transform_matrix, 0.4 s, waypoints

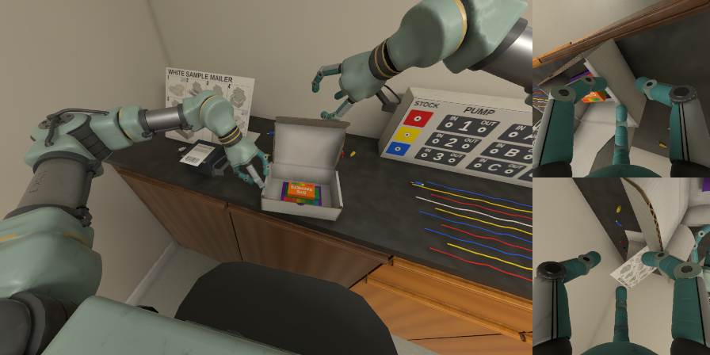R 593 -35 297, 58 45 -68, -65 76 -6, 62, tips 0 -39 147, 33 20 146, -33 19 147. L 476 125 81, 2 -44 -90, -3 90 -44, 44, tips 0 30 147, 26 -15 147, -26 -15 147. Base. Head 13 46. Camera 102 19 486, 68 15 -72, 22 -98 0
right matrix: -0.487 -0.652 0.581 0.593 -0.476 0.756 0.449 -0.035 -0.732 -0.059 -0.679 0.297; gripper: 0.062; thumb: 0.000 -0.039 0.147; index: 0.033 0.020 0.146; middle: -0.033 0.019 0.147
left matrix: -0.999 -0.029 0.021 0.476 -0.036 0.897 -0.440 0.125 -0.006 -0.440 -0.898 0.081; gripper: 0.044; thumb: 0.000 0.030 0.147; index: 0.026 -0.015 0.147; middle: -0.026 -0.015 0.147
base: 0.000 0.000 0.000
head: 0.219 0.799

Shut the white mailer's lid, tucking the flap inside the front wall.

right matrix: -0.542 -0.655 0.526 0.576 -0.480 0.755 0.446 -0.036 -0.690 -0.011 -0.724 0.263; index: 0.034 0.020 0.147; middle: -0.034 0.019 0.147
left matrix: -0.999 -0.036 0.022 0.476 -0.042 0.904 -0.426 0.124 -0.004 -0.426 -0.905 0.071; gripper: 0.050; index: 0.032 -0.012 0.149; middle: -0.032 -0.015 0.149
